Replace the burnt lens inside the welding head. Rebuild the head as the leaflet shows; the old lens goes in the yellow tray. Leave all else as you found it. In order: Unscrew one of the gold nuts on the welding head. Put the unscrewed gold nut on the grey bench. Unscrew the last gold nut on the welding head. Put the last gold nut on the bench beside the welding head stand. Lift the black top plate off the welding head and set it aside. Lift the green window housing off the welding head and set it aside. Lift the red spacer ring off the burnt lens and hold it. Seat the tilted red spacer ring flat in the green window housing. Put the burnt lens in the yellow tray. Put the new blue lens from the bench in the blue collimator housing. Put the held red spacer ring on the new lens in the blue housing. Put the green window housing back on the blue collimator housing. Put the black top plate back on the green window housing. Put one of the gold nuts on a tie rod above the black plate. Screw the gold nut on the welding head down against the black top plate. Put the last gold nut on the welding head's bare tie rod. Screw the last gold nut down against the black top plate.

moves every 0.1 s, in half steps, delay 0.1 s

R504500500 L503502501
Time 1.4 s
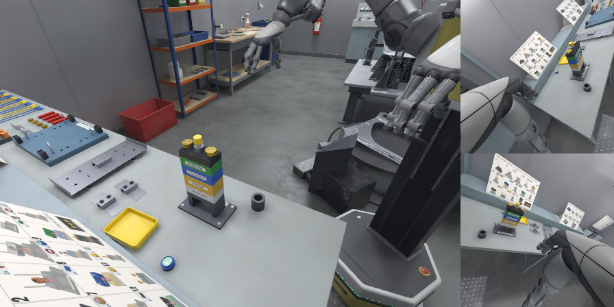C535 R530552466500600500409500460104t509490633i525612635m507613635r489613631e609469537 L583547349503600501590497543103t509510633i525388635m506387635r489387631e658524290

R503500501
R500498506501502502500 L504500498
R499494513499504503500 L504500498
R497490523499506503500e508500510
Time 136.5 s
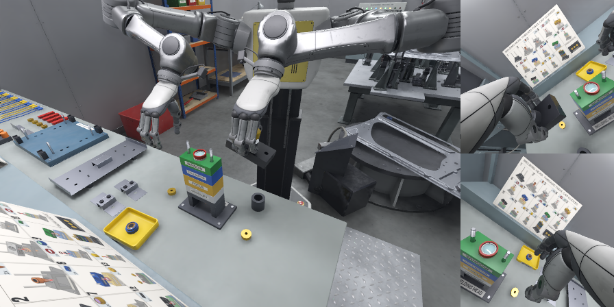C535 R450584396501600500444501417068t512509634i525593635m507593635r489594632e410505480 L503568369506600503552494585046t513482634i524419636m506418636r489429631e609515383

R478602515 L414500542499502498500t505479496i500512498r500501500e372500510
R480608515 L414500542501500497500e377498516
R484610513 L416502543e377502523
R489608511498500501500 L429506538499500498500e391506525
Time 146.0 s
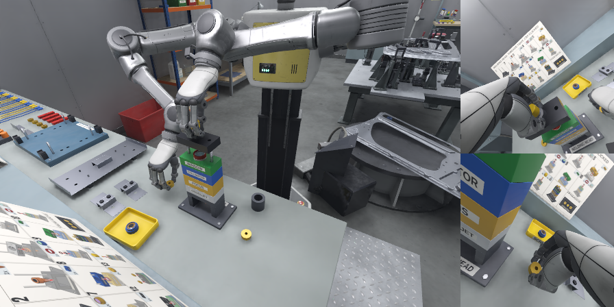C535 R442628400500600500444500417021t516532634i525568635m506570636r489562632e408531477 L475566382509600498549497587019t516464633i526430635m506428635r489434631e577512388

Rt501522493 Lt501481493
Rt501521493 Lt501481493
Rt501521493 Lt501481493
Rt501521493 Lt501481493m500506499
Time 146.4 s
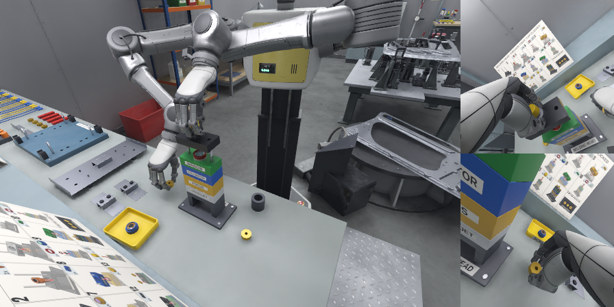C535 R442628400500600500444500417021t516532634i525568635m506569636r489562632e408531477 L475566382510599497547498588019t516464633i526430635m506428635r489434631e576512389

Rt501522493 Lt501481493
Rt501521493 Lt501481493
Rt501521493 L505498502500498500500t501481493m500506498
Rt501521493 L505500502502496499500t501481493
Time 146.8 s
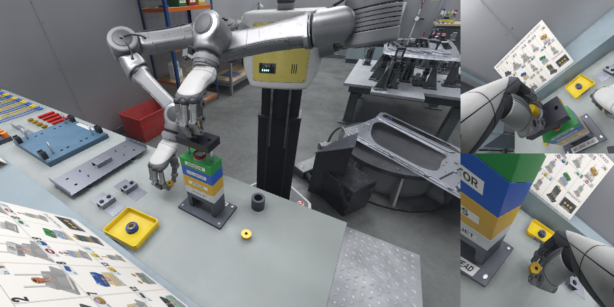C535 R442628400500600500444500417021t516532634i525568635m506569636r489562632e408531477 L475566382510599497547498588019t516464633i526430635m506428636r489434631e576512389

Rt501521493 L503502501502496499500t501481493
Rt501521493 L503506501500496500500t501481493
Rt501521493 L503512503t501481493
Rt501521493 L503512503t501481493
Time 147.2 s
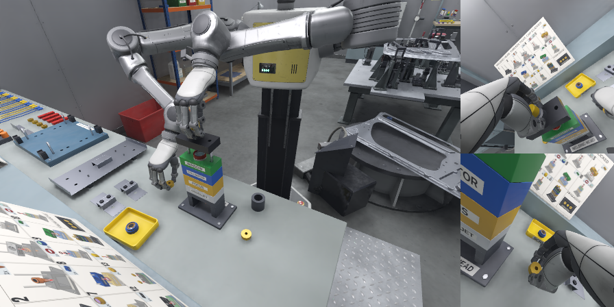C535 R442628400500600500444500417021t516532634i525568635m506569636r489562632e408531477 L475568382510599498544497590019t516464633i526430635m506428636r489434631e575513389

Rt501521493 L505508502t501481493e468504511
Rt501521493 L505504502t501481493e474498511
Rt501521493 Lt501481493
Rt501521493 Lt501481493
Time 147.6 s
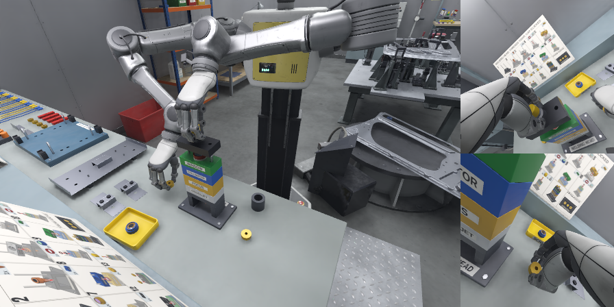C535 R442628400500600500444500417021t516532634i525568635m506569636r489562632e408531477 L475570382510599498544498590018t516464633i526430635m506428636r489434631e575513389

Rt501521493 Lt501481493
Rt501521493 Lt501481493
Rt501521493 L503502501t501481493
Rt501521493 L503506501t501481493
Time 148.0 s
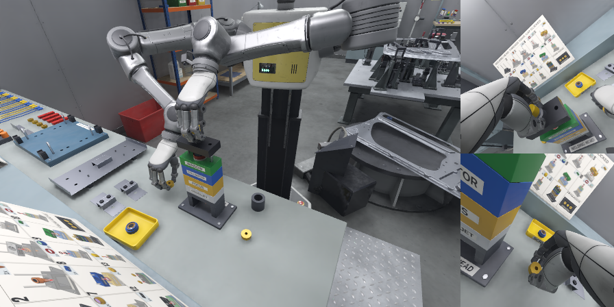C535 R442628400500600500444500417021t516532634i525568635m506569636r489562632e408531477 L475570382510599498544498590018t516464633i526430635m506428636r489434631e575513389

Rt501521493 L502512499500502500500t501481493
Rt501521493 L502516499t501481493
Rt501521493 L504514500499502503500t501481493
Rt501521494m500489496 L507510501498500505500t501481493
